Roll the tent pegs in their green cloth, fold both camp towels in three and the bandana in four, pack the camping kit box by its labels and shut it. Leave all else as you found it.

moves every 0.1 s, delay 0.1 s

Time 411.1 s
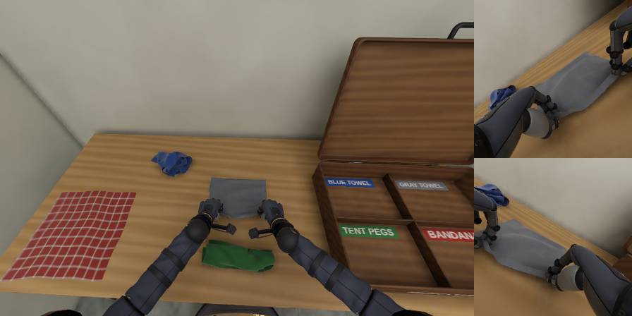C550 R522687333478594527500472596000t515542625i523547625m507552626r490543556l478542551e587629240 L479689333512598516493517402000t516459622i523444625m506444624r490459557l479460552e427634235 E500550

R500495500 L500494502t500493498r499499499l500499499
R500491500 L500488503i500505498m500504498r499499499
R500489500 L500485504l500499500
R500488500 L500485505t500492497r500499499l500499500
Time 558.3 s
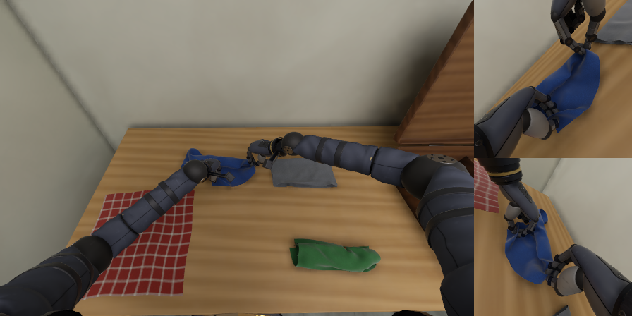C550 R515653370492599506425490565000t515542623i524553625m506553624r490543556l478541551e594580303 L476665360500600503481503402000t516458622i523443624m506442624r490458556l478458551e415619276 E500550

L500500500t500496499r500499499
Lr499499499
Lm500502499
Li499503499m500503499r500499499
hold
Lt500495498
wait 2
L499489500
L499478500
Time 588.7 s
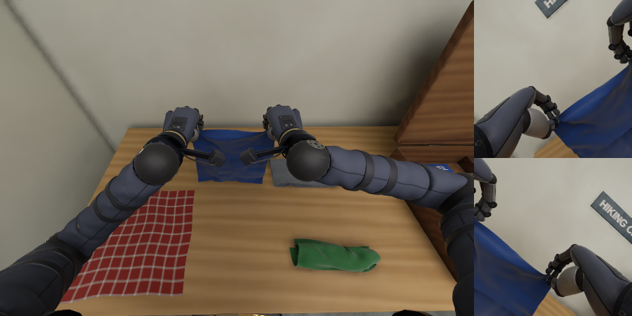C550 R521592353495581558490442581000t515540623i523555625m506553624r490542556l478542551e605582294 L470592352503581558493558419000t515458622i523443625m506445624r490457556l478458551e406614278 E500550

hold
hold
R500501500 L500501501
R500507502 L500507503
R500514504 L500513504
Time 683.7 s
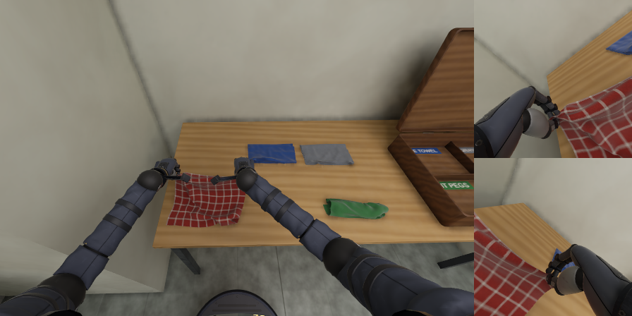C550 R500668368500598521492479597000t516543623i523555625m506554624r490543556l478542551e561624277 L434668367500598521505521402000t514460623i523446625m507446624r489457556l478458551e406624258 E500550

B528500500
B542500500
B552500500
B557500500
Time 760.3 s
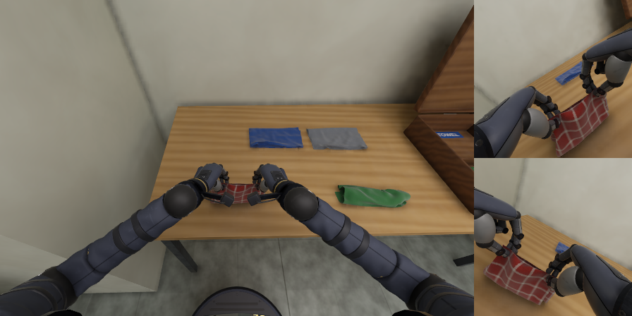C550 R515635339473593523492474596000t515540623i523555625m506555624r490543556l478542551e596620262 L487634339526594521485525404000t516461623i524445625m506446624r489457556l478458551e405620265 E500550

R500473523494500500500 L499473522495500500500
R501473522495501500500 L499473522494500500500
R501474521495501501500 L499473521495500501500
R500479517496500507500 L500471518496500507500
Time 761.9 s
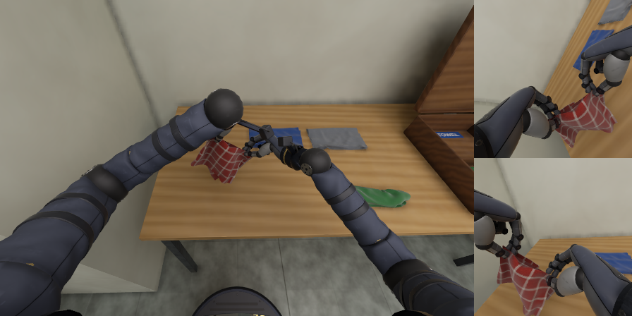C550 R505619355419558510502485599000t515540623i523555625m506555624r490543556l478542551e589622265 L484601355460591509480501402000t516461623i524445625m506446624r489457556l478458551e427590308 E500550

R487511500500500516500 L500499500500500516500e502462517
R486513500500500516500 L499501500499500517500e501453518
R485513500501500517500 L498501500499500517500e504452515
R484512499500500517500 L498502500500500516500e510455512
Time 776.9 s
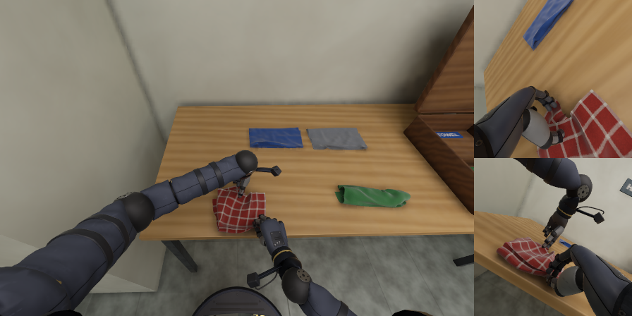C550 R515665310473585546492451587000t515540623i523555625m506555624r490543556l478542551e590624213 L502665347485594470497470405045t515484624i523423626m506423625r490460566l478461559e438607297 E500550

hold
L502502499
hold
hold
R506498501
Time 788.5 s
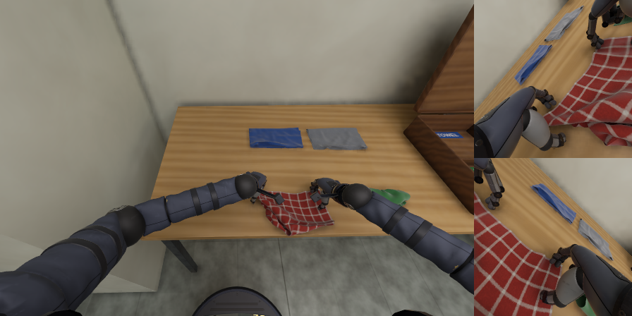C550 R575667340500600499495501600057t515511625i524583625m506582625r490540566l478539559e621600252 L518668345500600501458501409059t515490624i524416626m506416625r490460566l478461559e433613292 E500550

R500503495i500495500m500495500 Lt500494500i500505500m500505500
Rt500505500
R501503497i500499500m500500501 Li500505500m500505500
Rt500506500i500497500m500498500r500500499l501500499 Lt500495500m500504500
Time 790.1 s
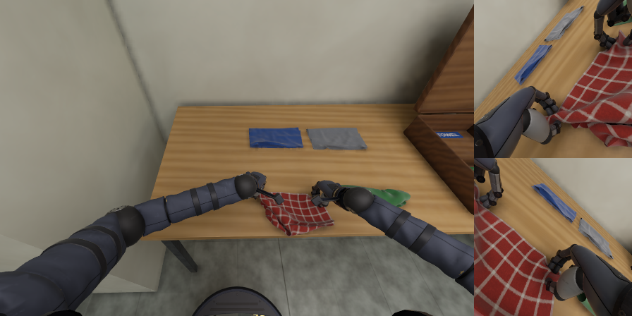C550 R575668337500600499495501600015t516536622i523567624m506566624r490540563l479539557e622599249 L518668345501600501458501409015t516466622i523435624m506436624r490460559l479461553e433613291 E500550

Rt499490502r500500502 Lt500503501i500501500r500499499l500499499
Rt500495500i501504501r500500501 Lr500498500l500499499
Rt500496500m500502501 Lt499503501m500500501l500499501
Ri501504501 Lt499503501i500500501r500499502l500500502
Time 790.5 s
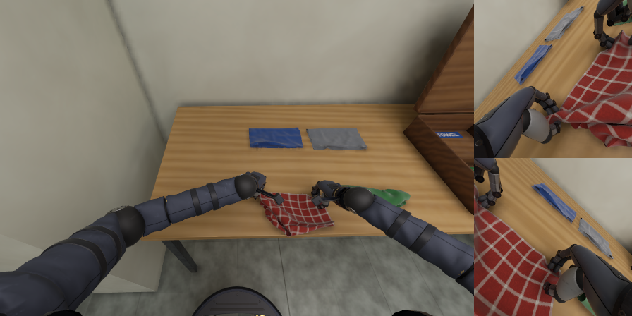C550 R575668337500600498495502600028t515525624i523568625m506568625r490540566l478539559e622599250 L518668345501600501458501409016t516468623i523436624m506436624r490458558l478459552e433613292 E500550

Rt500499500m500503501 Lt499504501m500499501r500501503l501501503
Lr500501503l501501503
Rt500501500i501504501 Lr500501503
Rm500502501 Ll500501502
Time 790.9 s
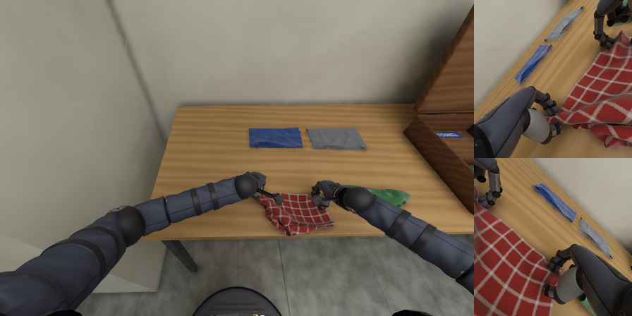C550 R575667337500600499495501600030t515524624i524568625m506569625r490540566l478539559e622599250 L518668345501600501458501409019t515470623i523436625m506435625r490459561l479460555e433613292 E500550

Lr500500502
Rt500505501i500497501m500496501 Lt500498500i500501500m500502500
R500503501t500504500i500496500 Lt500494499i500504499m500504499r500500499l500499500
Rt500505500i500494500m500495500 Lt501490497i499506498m500506498r499500497l501499498
Rt500506500i500494500m500494500 Lt501490497
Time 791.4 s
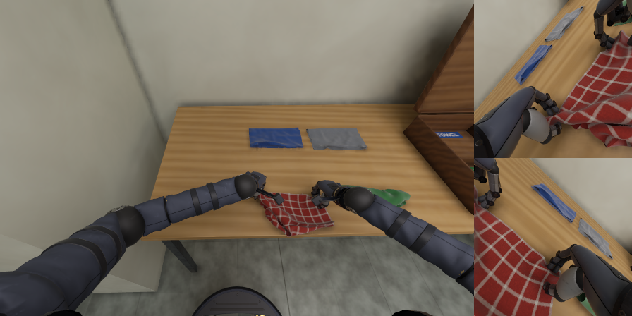C550 R575667337500600499495501600023t515528625i524566626m506566626r490540566l478539559e622599250 L518668345501600501458501409014t515467623i523438625m506438624r490459562l479460557e433613292 E500550

Lm500503499r500500497l500499498
Rt500502499i500498499m500499499 Lt500497500i500502500r500499497l500500498
Rt500507498i499495499m500496499r500500499l501500499 Lm500501500l500500498
Rt501511497i499493498m500494498r500500497l501500497 Lt500498500i500503500m500502500r500499498l500499498
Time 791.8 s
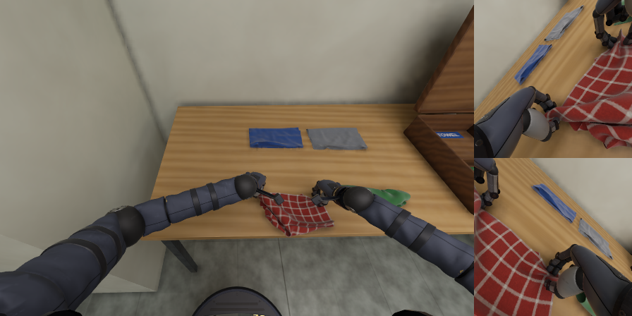C550 R575667337500600499495501600013t515533624i524560625m506561625r490540566l478539559e622599250 L518668345501600501458501409003t516460621i523441624m506442623r490459559l479460554e432613291 E500550

Rt501511497 Lt500497500i500503500m500502500r500499498l500499498
Rt501508498i500496499m500496499r500500497l501500497 Li500504500m500502500
Rr500500497 Lt500497499i500504499m500502499r500499499
Ri500497499r500500497l500500498 Lt500496499i500504499m500503500
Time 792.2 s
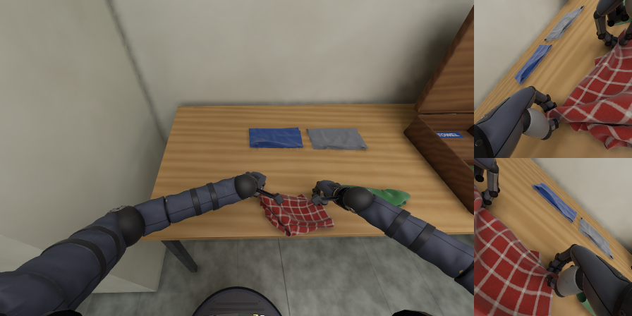C550 R575668337500600498495502600000t516541622i523555624m506556624r490540562l479539556e622599250 L518668345501600501458501409000t516458622i523443624m506444623r490458556l478459552e432613291 E500550

Rt500506498m499496499r500500497l500500498
Rr500500497l500500498 Li499504499
Ri499497500l500501498 Lm500503499
Rr500501498 Lt500495498i499505499
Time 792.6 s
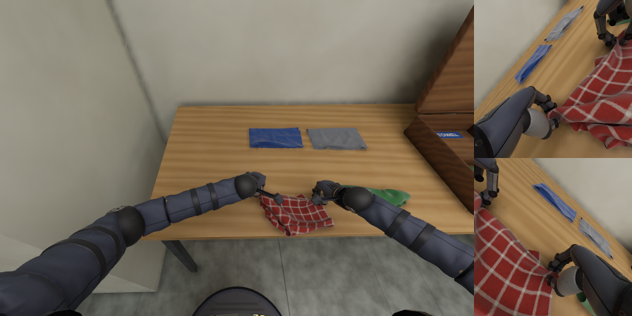C550 R575668337500600498495502600000t516541622i523554624m506555624r491540559l479540553e622599250 L518668345501600501458501409000t516459622i523444624m506445624r490457556l478459551e432613291 E500550

R501501500t501507498l500501499 L500501499
R501498500i499496499l500501499 L500498499500499500500
R500495500m500496499r499501499 L500494500500498500500e500497503
R499492501501500500500t501508497l500501499 L500491501500498500500e500496505
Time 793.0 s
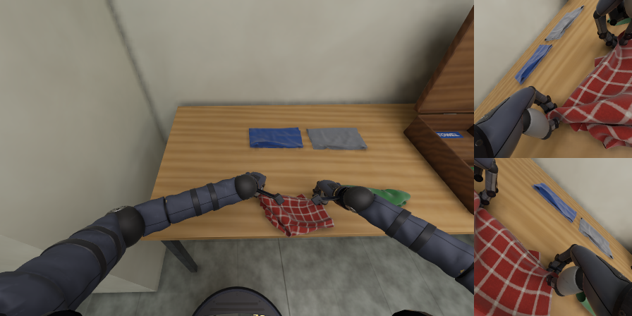C550 R575667337500600498495502600000t515541623i523554625m506554624r490541557l478541551e622598250 L518667345500600501460501408000t516459622i523445625m507445623r490457556l478459551e432612292 E500550

R499490501i500495498m500496498r499501499 L500490500500498500500t501494498
R500491500r500502499 L500490500
R499491501501500500500 L500491500500499500500
R499492501 L500491500500498500500
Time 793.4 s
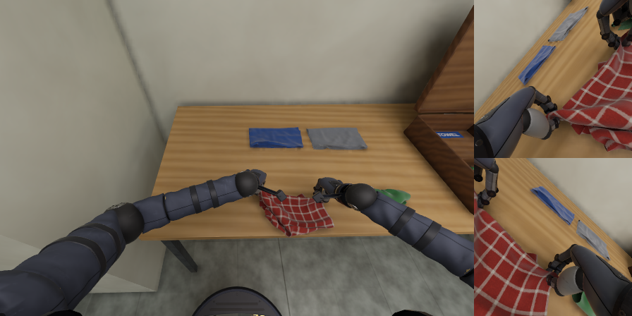C550 R574663337500600499495501600000t516541623i524554625m506554624r490543556l478542551e623597250 L518662345500600501462501408000t516459622i523445624m507445624r490457556l478459551e432611293 E500550

R500493501 L501492500
R500495500
hold
hold
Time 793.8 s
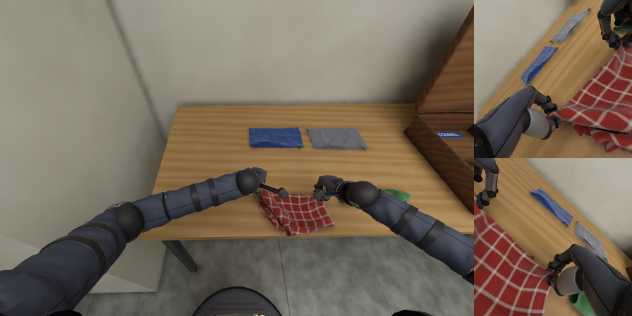C550 R574660337500600500495500600000t516541623i524554625m506554624r490543556l478542551e624596250 L518660345500600501463501407000t516459622i523445624m507445624r490457556l478459551e432611293 E500550

R500491501501501500500 L498490499500498500500
R500481501502502500500 L496480497501496500500
R500477501502502500500 L496477497502496500500
R500477501501502500500e505490503 L496478497501497500500
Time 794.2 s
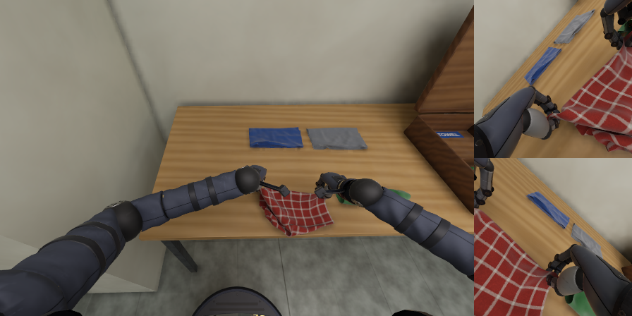C550 R574654338500600502498498600000t516541623i524554625m506554624r490543556l478542551e625594250 L517654344501600502467502406000t516459622i523445624m507445624r490457556l478459551e431610293 E500550

R500477502501503499500e504491504 L496477497501496501500
R499477502 L496477498501496501500
R498477503502500500500 L495476499501497500500
R496475504 L494475500502497500500m499503499e495492506
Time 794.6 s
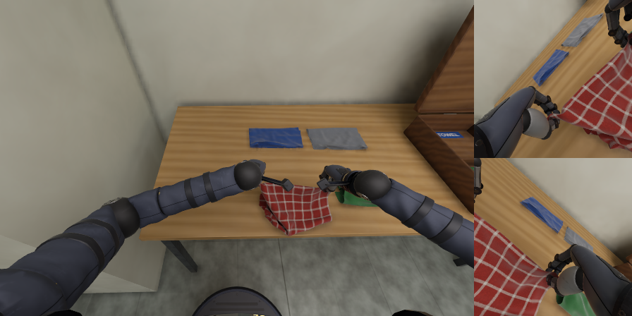C550 R574644339500600504500496600000t516542623i524554625m506554624r490543556l478542551e627590251 L515644343500600504472504404000t516459622i523445624m507445624r490457556l478459551e430608295 E500550

R495474504502499500500 L493475500502497500500e496491507
R495474504502498500500 L493475501502497500500e497493506
R495475504502498500500 L493475501502497500500e497493506
R495475504503498500500 L494474501502497500500
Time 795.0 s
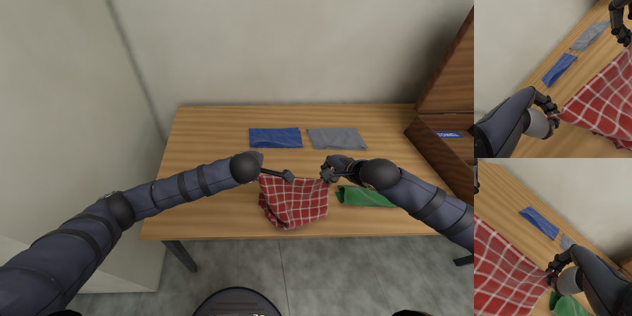C550 R572632341500600507498493600000t516542623i524554625m506554624r490543556l478542551e628588253 L512632344500600507477507403000t516459622i523445624m506446624r490457556l478459551e429605298 E500550

R495475504 L494475500502497500500
R495474504502498500500 L493475501502498500500
R492476505502498500500 L490476503502498500500
R489477506502499500500 L488477503502497500500t501494498
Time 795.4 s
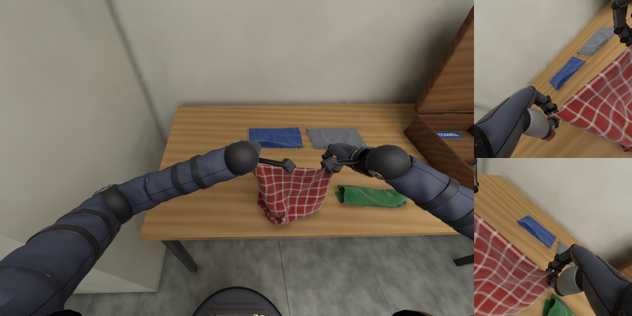C550 R569622343500599511495489599000t516542623i524554625m506554624r490543556l478542551e627586256 L509621344500599511480510403000t516458622i523445624m506447623r490457556l478459551e428602300 E500550

R487477507502499500500 L487477504502497500500
R487477507503499500500 L486477504502498500500
R488478506503499500500 L486478504502498500500
R488478506502499500500 L487478504503498500500m500502499e492488506
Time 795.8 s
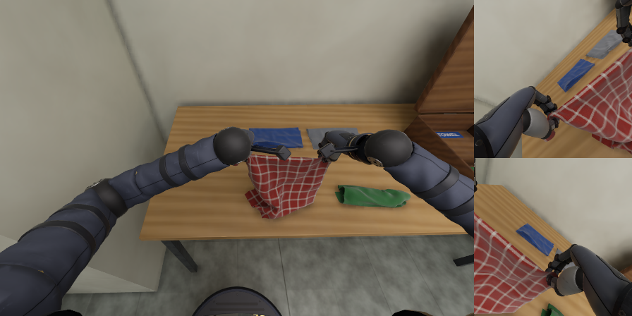C550 R564612346500599514494486599000t516542623i524554625m506554624r490543556l478542551e624588263 L503611346500599514484514402000t516458622i523445625m506447623r490457556l478459551e425598302 E500550

R488477506502499500500 L487477504503498500500
R487478506502499500500 L485479504502498500500
R481484504502499500500 L480484502
R476490501 L475490500501499501500
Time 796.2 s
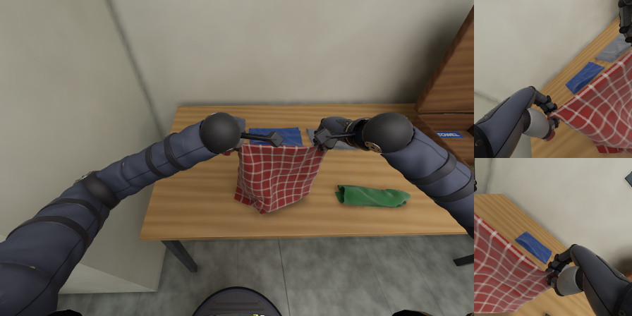C550 R557603348499598517492483598000t516542623i524554625m506554624r490543556l478542551e620589271 L496602348500599517487517402000t516458622i523445625m506447623r490457556l478459551e420594303 E500550

R473493499 L472493500i499505498
R472493500501500499500 L472494500501500500500
R472494500 L472494499
R473493499501500500500 L473493499501500500500
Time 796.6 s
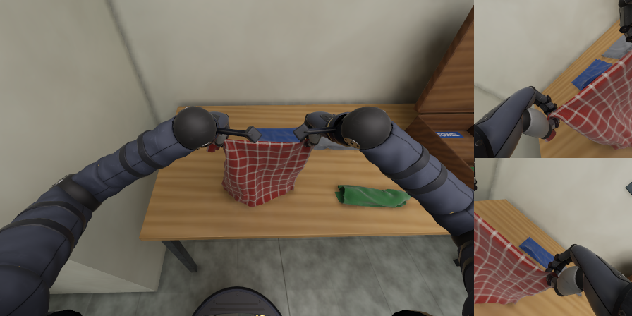C550 R545600348500598518492482598000t516542623i524554625m506554624r490543556l478542551e611593281 L484599347500598519487518403000t516458622i523445624m506447623r490457556l478459551e410593300 E500550

R473493499 L473493500
R473493500501500500500 L472493500501500500500e474493488
R473493500501500500500 L472493499e474492487
R473494499501500500500 L473494499501500500500e475493486
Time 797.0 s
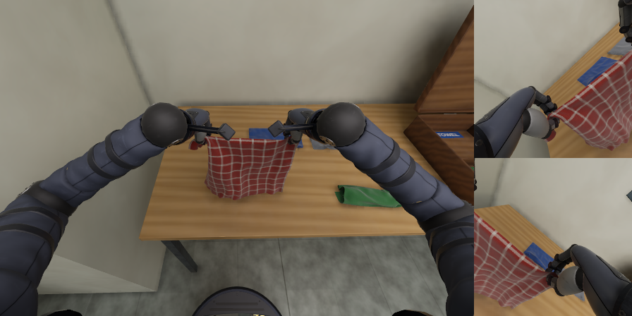C550 R533597348500598520492480598000t516542623i524554625m506554624r490543556l478542551e601594290 L472597347500598520487520403000t516458622i523445624m506447623r490457556l478459551e399591294 E500550

R474497497501500500500 L474496497
R475499495501500500500 L474499495
R475500494501500500500 L474500494501500500500
R475499494502500500500e480500512 L474500494
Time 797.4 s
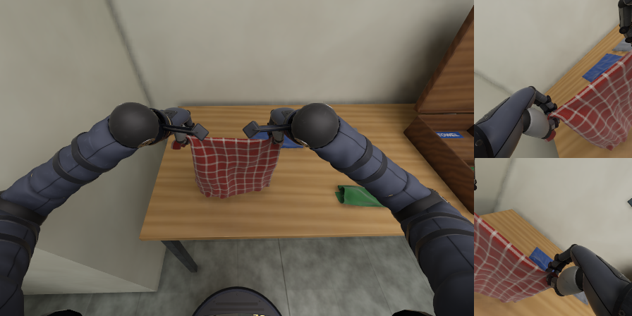C550 R522596346500598521492479597000t516542623i524554625m506554624r490543556l478542551e591596296 L460596346500598521487521403000t516458622i523445624m506447623r490457556l478459551e389589286 E500550

R475499494e480500512 L475500494501500500500
R504500500499500500500e504501497 L499499499500500500500
hold
R507501502
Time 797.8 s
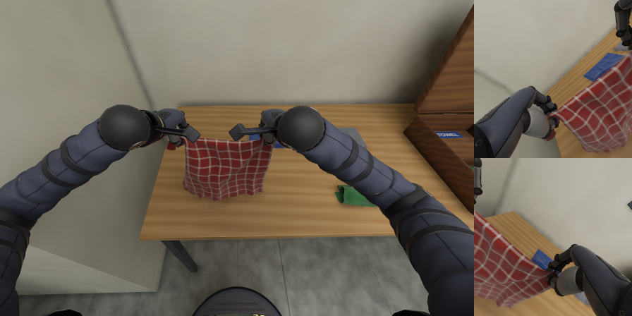C550 R520596346500598522492479597000t516542623i524554625m506554624r490543556l478542551e589596297 L460595345500598522487521403000t516458622i523445624m506447623r490457556l478459551e387589286 E500550

hold
hold
hold
hold
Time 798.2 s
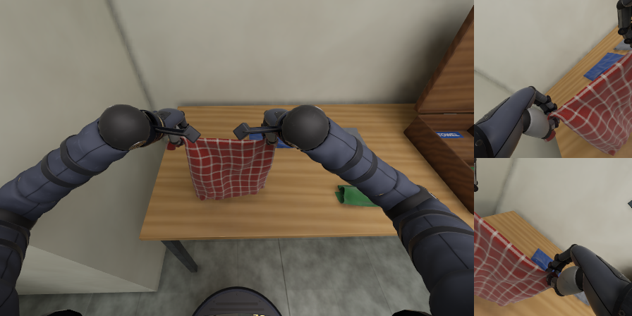C550 R520596346500598521492479597000t516542623i524554625m506554624r490543556l478542551e590596297 L460595345500598522487521403000t516458622i523445624m506447623r490457556l478459551e388589286 E500550

R500500500
hold
hold
hold
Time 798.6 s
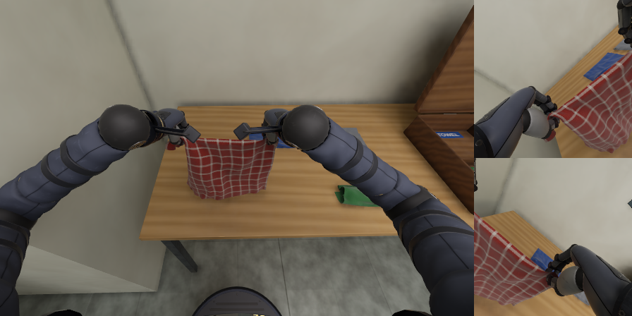C550 R520596346500598521492479597000t516542623i524554625m506554624r490543556l478542551e590596297 L460595345500598522487521403000t516458622i523445624m506447623r490457556l478459551e388589286 E500550

hold
hold
hold
hold
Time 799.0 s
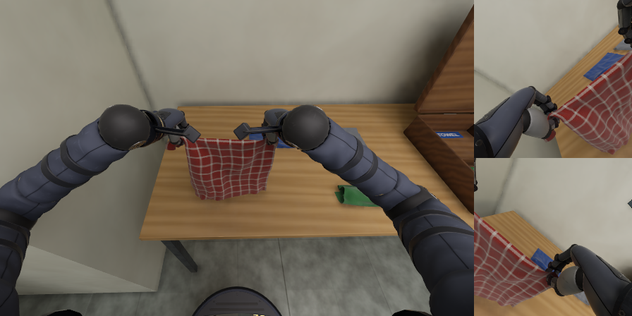C550 R520596346500598521492479597000t516542623i524554625m506554624r490543556l478542551e590596297 L460595345500598522487521403000t516458622i523445624m506447623r490457556l478459551e388589286 E500550

hold
hold
hold
hold
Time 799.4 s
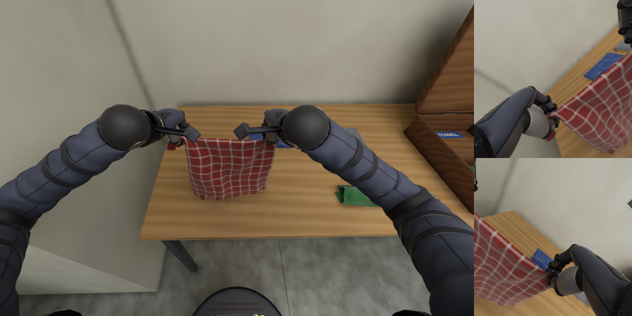C550 R520596346500598521492479597000t516542623i524554625m506554624r490543556l478542551e590596297 L460595345500598522487521403000t516458622i523445624m506447623r490457556l478459551e388589286 E500550

hold
hold
B499500500
B492500500
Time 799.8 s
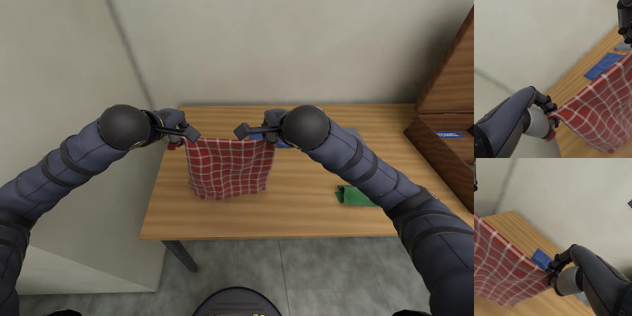C550 R520596346500598521492479597000t516542623i524554625m506554624r490543556l478542551e590596296 L460595345500598522487521403000t516458622i523445624m506447623r490457556l478459551e388589286 E500550

B479500500
B465500500
B454500500
B446500500
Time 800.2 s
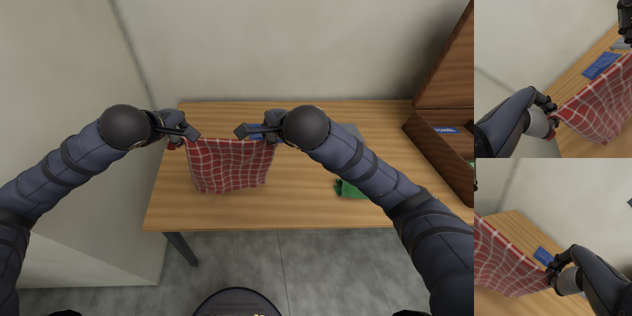C550 R520596346500598521492479597000t516542623i524554625m506554624r490543556l478542551e590596295 L460596345500598521487521403000t516458622i523445624m506447623r490457556l478459551e388589285 E500550

B441500499
B440500499
B443500500
B450500500
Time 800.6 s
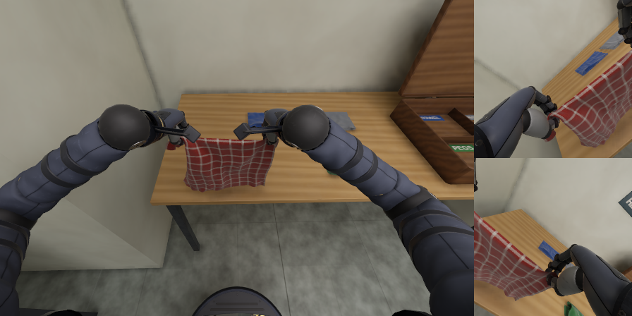C550 R520596346500598521492479597000t516542623i524554625m506554624r490543556l478542551e590596297 L460595345500598522487521403000t516458622i523445624m506447623r490457556l478459551e388589286 E500550

B459500500
B471500500
B485500500
hold
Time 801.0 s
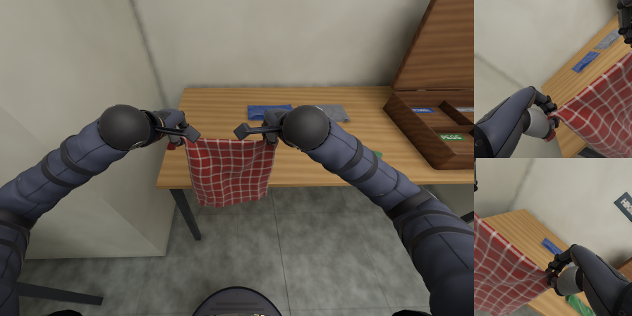C550 R520595346500598522492478597000t516542623i524554625m506554624r490543556l478542551e590596298 L460595346500597522487522403000t516458622i523445624m506447623r490457556l478459551e388589288 E500550

hold
hold
hold
hold
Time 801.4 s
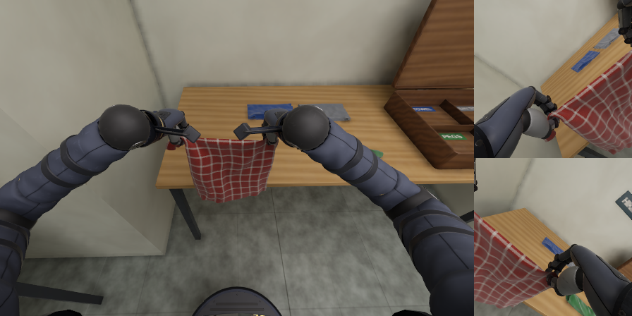C550 R520596346500598521492479597000t516542623i524554625m506554624r490543556l478542551e590596296 L460596345500598521487521403000t516458622i523445624m506447623r490457556l478459551e388589286 E500550

hold
hold
hold
R500498500 L500498500
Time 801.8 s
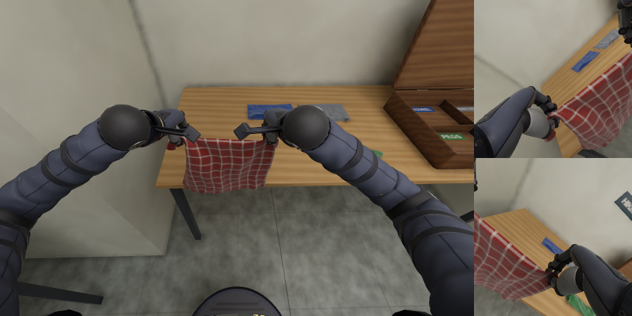C550 R520596346500598521492479597000t516542623i524554625m506554624r490543556l478542551e590596296 L460596345500598522487521403000t516458622i523445624m506447623r490457556l478459551e388589286 E500550

R500491499e500491500 L500491499e500491500
R500482499e500482500 L500482499e500482500
R500476500e500478501 L500476500e500478501
R500475500e499478502 L500475500e501478502
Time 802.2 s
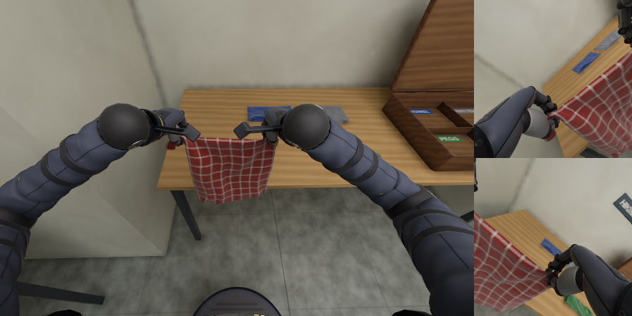C550 R520595346500598521492479597000t516542623i524554625m506554624r490543556l478542551e590595297 L460595345500598522487521403000t516458622i523445624m506447623r490457556l478459551e388588287 E500550

R500477500e499479501 L500477500e501479501
R500482500e501481499 L500482500e500480499
R500489499e502485497 L500489500e499485497
hold
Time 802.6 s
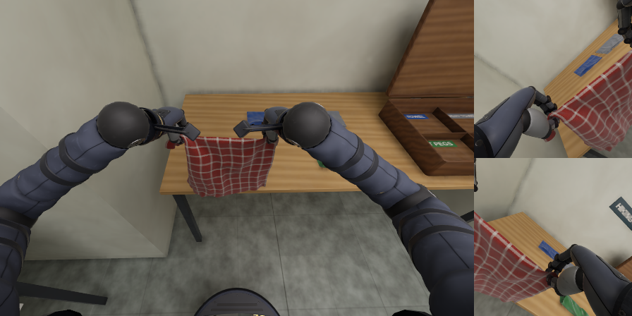C550 R520596346500598521492479597000t516542623i524554625m506554624r490543556l478542551e590596297 L460595345500598522487521403000t516458622i523445624m506447623r490457556l478459551e388589286 E500550

hold
hold
L500499500
hold
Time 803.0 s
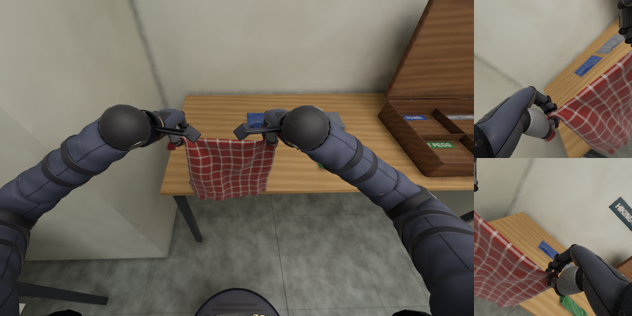C550 R520596346500598521492479597000t516542623i524554625m506554624r490543556l478542551e590596296 L460596345500598522487521403000t516458622i523445624m506447623r490457556l478459551e388589286 E500550

B500500498
B500500491
B500500480
R502500501 B500500468
